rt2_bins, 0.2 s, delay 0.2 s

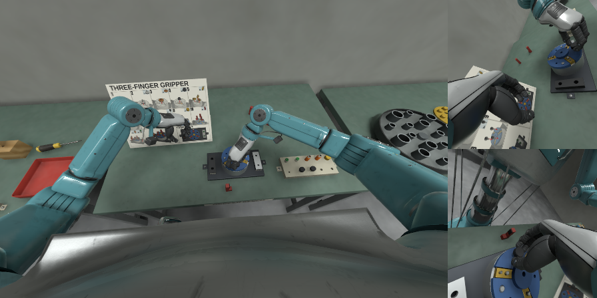R 364 -82 102, 0 0 -100, -59 81 0, 22, tips 15 28 124, 23 65 126, 6 65 126. L 466 139 171, 0 0 -100, -65 76 0, 30, tips 15 -24 124, 24 -70 125, 6 -69 125. Base. Camera 96 -6 650, 53 -4 -85, -8 -100 0

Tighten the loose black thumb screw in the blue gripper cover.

0 128 128 128 127 128 145 253 129 133 126 127 127 127 128 126 126 128 128 128 128 128 128 175 128 128 128 128 128 128 128 128 128 128 128 128
